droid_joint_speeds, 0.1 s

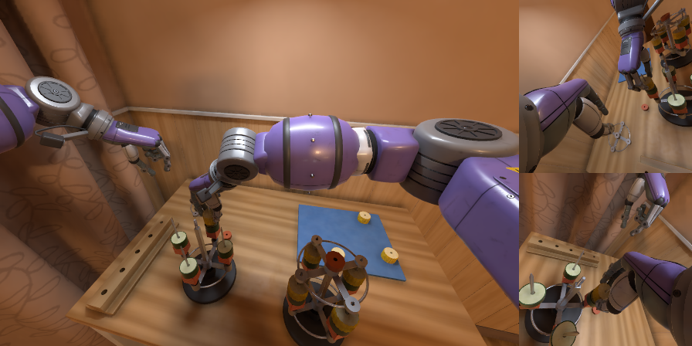R joints 105 16 -95 99 69 -55 40, 444 124 183, 0 0 -100, 62 79 0, 31, tips 15 24 124, 23 69 125, 7 71 125, -10 43 56. L joints -55 120 64 81 139 -56 -64, 524 261 261, 13 -10 -99, -36 92 -14, 10, tips 15 -29 124, 15 -65 125, 7 -43 74, -10 -40 66. Torso joints 519. Base. Camera 116 0 533, 82 0 -57, 0 -100 0

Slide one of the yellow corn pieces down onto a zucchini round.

[-0.02, 0.00, -0.01, 0.00, -0.03, 0.01, 0.01, 0.84, 0.000, 0.000, 0.000, 0.000, 0.000, 0.000, 0.000, 0.000, 0.000, 0.000, 0.000, 0.000, 0.00, 0.00, 0.00, 0.00, 0.00, 0.00, 0.00, 0.90, 0.000, 0.000, 0.000, 0.000, 0.000, 0.000, 0.000, 0.000, 0.000, 0.000, 0.000, 0.000, 0.000, 0.000, 0.000, 0.00]
